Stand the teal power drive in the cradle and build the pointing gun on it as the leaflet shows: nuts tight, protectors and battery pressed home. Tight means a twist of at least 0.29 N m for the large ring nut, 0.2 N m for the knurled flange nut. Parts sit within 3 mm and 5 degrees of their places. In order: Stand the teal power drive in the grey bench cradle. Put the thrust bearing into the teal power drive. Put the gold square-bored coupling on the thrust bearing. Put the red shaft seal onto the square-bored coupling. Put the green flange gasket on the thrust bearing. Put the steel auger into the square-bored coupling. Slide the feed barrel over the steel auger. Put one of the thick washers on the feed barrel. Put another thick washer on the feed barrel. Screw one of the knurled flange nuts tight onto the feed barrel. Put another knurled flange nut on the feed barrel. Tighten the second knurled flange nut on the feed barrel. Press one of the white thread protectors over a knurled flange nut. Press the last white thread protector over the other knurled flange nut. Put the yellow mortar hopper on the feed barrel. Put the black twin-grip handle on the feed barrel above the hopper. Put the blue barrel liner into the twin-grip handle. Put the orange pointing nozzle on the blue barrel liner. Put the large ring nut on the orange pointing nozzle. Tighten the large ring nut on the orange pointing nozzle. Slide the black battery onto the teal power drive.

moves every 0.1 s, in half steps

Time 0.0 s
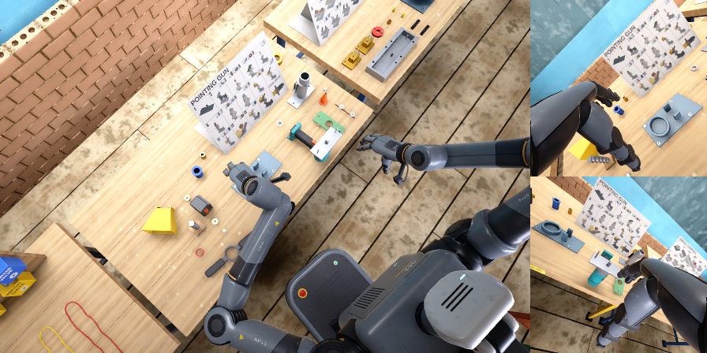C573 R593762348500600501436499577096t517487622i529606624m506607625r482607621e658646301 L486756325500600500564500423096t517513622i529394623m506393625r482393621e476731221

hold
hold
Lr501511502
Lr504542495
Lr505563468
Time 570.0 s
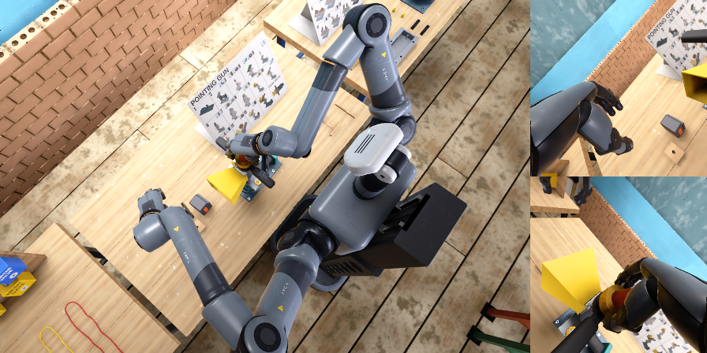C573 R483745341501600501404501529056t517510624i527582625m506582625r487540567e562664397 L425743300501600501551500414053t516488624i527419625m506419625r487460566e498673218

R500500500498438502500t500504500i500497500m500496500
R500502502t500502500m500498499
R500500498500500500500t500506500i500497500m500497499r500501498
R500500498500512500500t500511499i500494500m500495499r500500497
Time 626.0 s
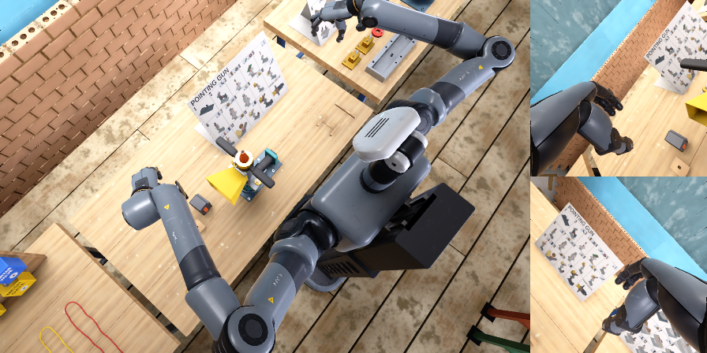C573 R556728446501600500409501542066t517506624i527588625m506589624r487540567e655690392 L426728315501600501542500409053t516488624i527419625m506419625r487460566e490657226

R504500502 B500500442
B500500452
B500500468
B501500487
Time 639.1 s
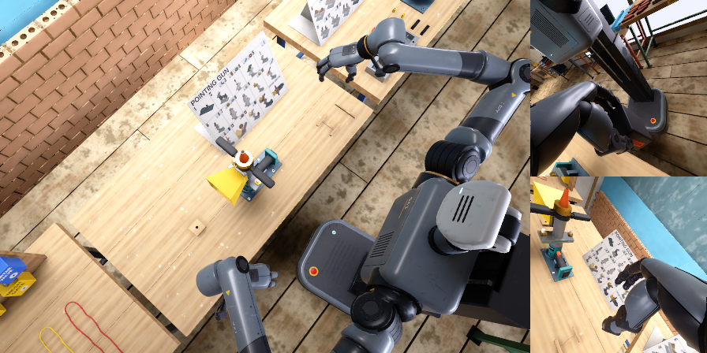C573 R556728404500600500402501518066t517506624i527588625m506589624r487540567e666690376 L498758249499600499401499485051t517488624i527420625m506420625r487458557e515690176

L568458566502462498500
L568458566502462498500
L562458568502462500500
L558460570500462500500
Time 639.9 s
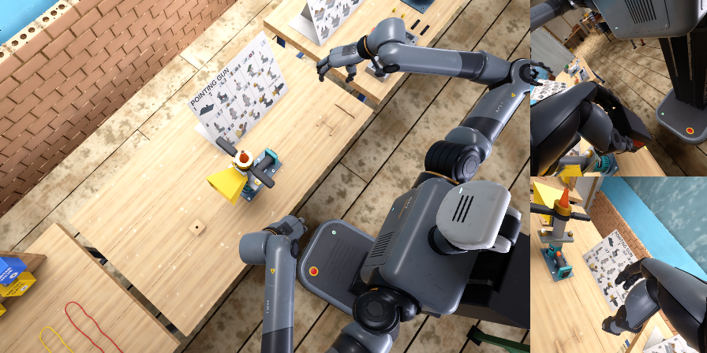C573 R556728404500600500402500518066t517506624i527588625m506589624r487540567e666690376 L520742281500600498425499434051t517488624i527420625m506420625r486457556e512687180

L518464588502462500500e460514544
L512466590502462500500e458512552
L502468592502462500500e458510562
L496470596502462500500e460506568
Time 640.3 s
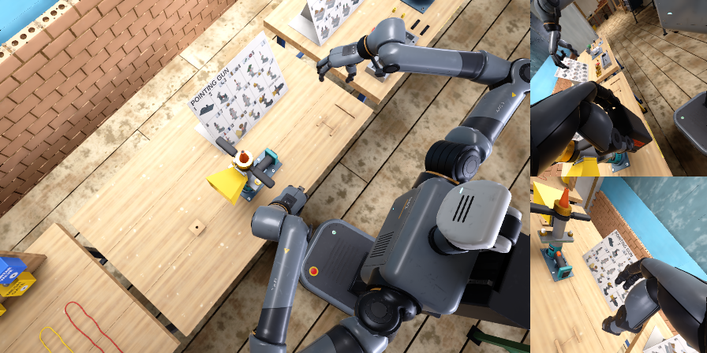C573 R556728404500600500402500518066t517506624i527588625m506589624r487540567e666690376 L522735300501600498446499416051t518488624i527420625m506421625r486457556e503690191

L492470598502462500500
L490468600502462502500
L490468600504462502500
L490468600504462502500
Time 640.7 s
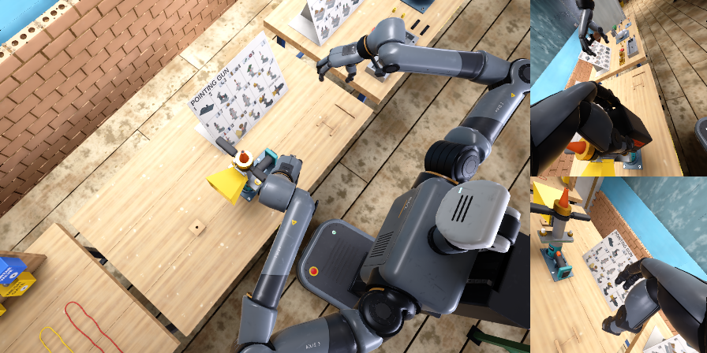C573 R556728404500600500402500518066t517506624i527588625m506589624r487540567e666690376 L520730321501600498472499404051t518488624i527420625m506421625r486457556e495690209

L490468598502462502500
L490468598502460502500
L490470600502462502500
L488470600502462502500e506478592
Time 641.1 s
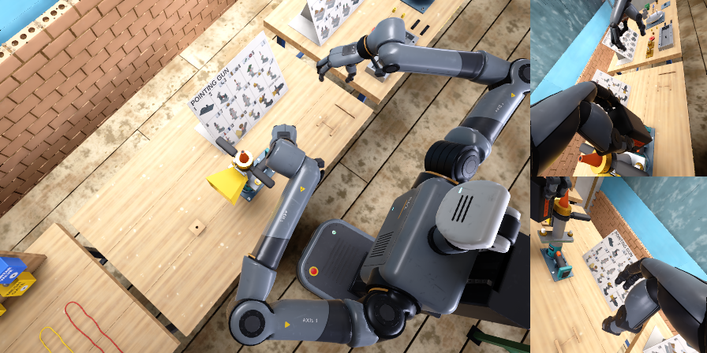C573 R556728404500600500402500518066t517506624i527588625m506589624r487540567e666690376 L517723343502600498500498400051t518488624i527420625m506421625r486457556e493688230

L488470598502462502500e514474590
L490472596502462502500e522474592
L490482592502462502500e528480590
L490496586502462502500e532488586
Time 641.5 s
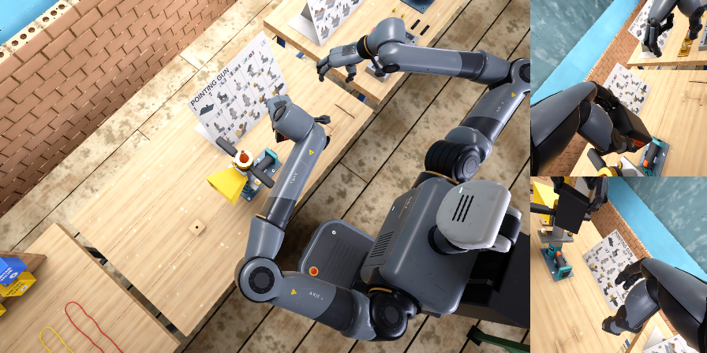C573 R556728404501600500402501518066t517506624i527588625m506589624r487540567e666690376 L515720363502600498529498404051t518488624i527420625m506421625r486457556e497682250

L492522574502462502500e530500574
L492546562502462502500e528510564
L494574540502466502500
L496594522502470502500t502459489i499520496
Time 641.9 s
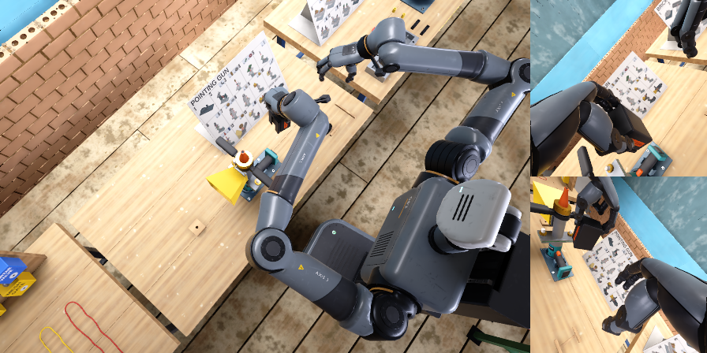C573 R556728404500600500402500518066t517506624i527588625m506589624r487540567e666690376 L514733375502600499553498415051t518488624i527420625m506421625r486457556e503685264

L496604508502474502500
L498606502502478502500e504548518
L500606500502480502500e506544516
L502606498500480502500e508550518
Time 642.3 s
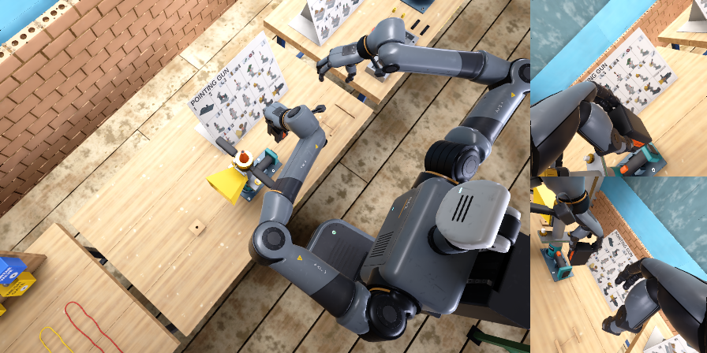C573 R556728404500600500402500518066t517506624i527588625m506589624r487540567e666690376 L513756376502600500567499425051t517488624i527420625m506420625r486457556e504695269

L500604498500480500500e512552522
L500602500500480500500e516554518
L500588498502486502500e514548514
L502572498502492502500e512538510
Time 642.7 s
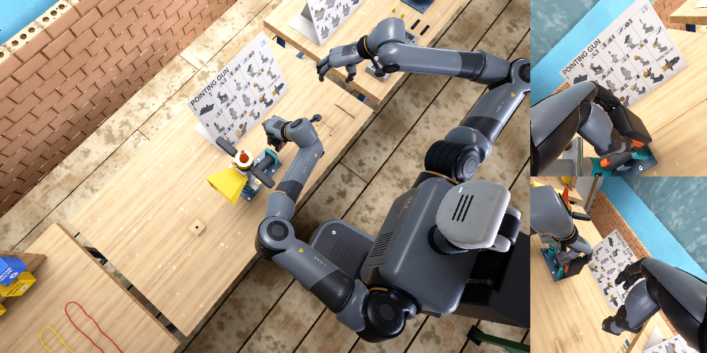C573 R556728404500600500402500518066t517506624i527588625m506589624r487540567e666690376 L513778376501600500576499435051t517488624i527420625m506420625r486457556e507707273

L500548498500496500500
L502532498
L502512500
hold
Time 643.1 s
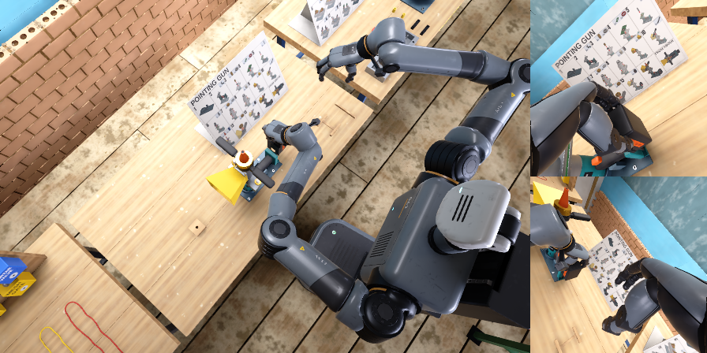C573 R556728404500600500402500518066t517506624i527588625m506589624r487540567e666690376 L513784376502600500576499435051t517488624i527420625m506420625r486457556e508711274

hold
hold
hold
L500496498
hold
L500496498
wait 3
L502500498t505459488
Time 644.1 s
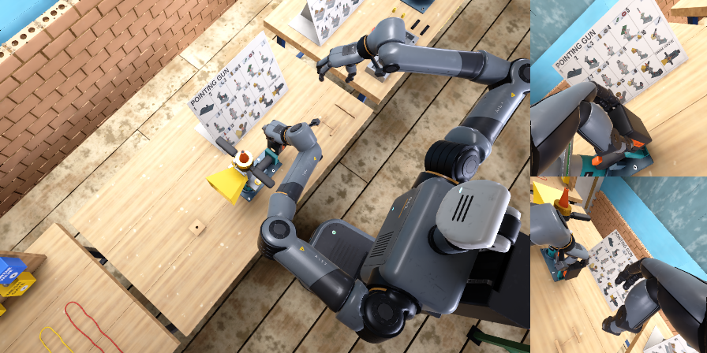C573 R556728404500600500402500518066t517506624i527588625m506589624r487540567e666690376 L513784376502600500576499435051t517488624i527420625m506420625r486457556e508711274

L504504496498502500500
L504508496
L500508498
L500506498
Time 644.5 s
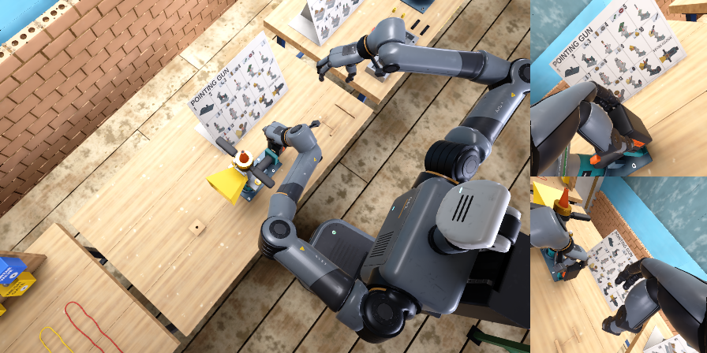C573 R556728404500600500402500518066t517506624i527588625m506589624r487540567e666690376 L514787375502600499576498435051t518488624i527420625m506421625r486457556e509712274

L500506498
L502508498
L502510498
L500496498500500500500
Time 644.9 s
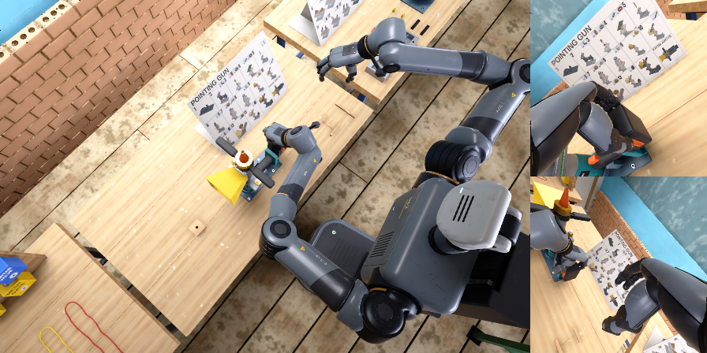C573 R556728404500600500402500518066t517506624i527588625m506589624r487540567e666690376 L514788375501600499576498435051t518489624i527421625m506421624r486457556e509714274

hold
hold
hold
hold
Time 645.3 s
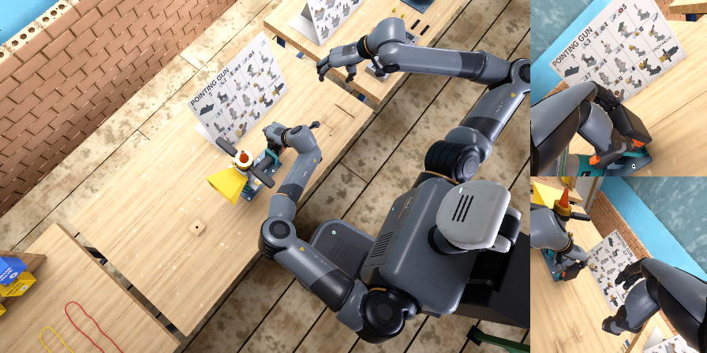C573 R556728404500600500402500518066t517506624i527588625m506589624r487540567e666690376 L514787375501600500576499435051t518489624i527421625m506421624r486457556e509713273

hold
hold
L500494498
L500492498498502500500
L500492500t503459489i499519496
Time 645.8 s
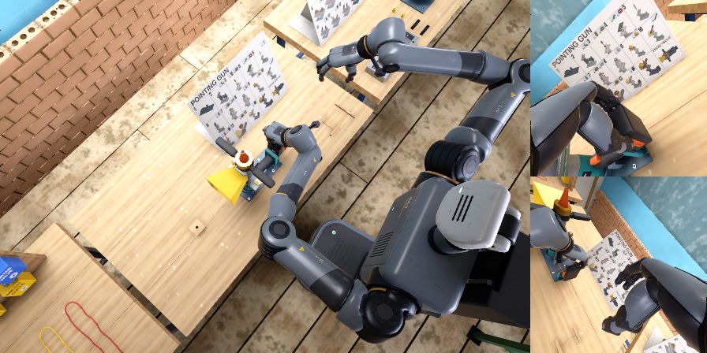C573 R556728404500600500402500518066t517506624i527588625m506589624r487540567e666690376 L514787375501600499575498434051t518489624i527421625m506421624r486457556e508713273

L500496500
L500502500
L500506500
L500508500
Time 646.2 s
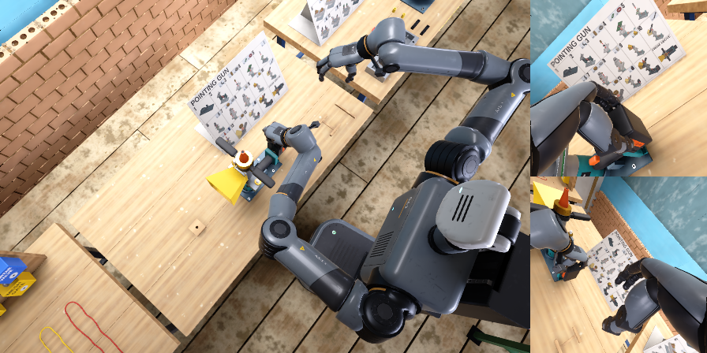C573 R556728404500600500402500518066t517506624i527588625m506589624r487540567e666690376 L514788375501600499575498434051t517489624i526421625m506421624r486457556e509713274

L500508498
L502508498
L502506498
L500506500
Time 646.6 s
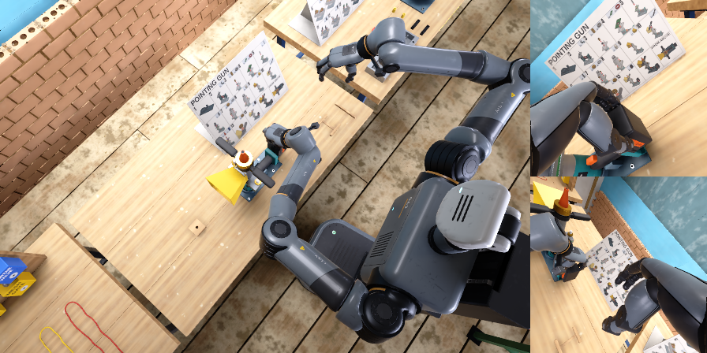C573 R556728404500600500402500518066t517506624i527588625m506589624r487540567e666690376 L514790375501600499575498434051t517489624i526421625m506421624r486457556e509715274

L500508500
L502508498
L500508498
L500508498
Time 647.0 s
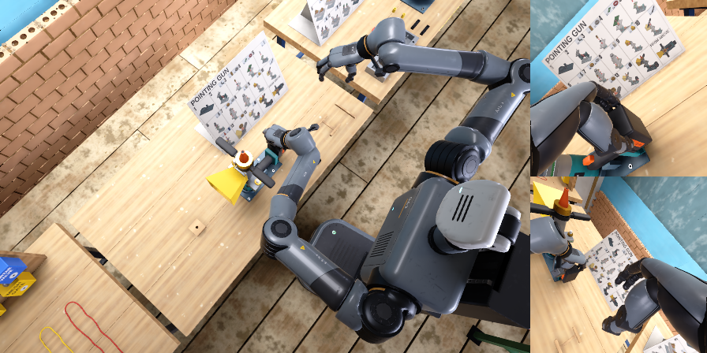C573 R556728404500600500402500518066t517506624i527588625m506589624r487540567e666690376 L514793375501600499575498434051t517489624i526421625m506421624r486457556e510716274

L500508500
L500506500
L500508498
L502508498
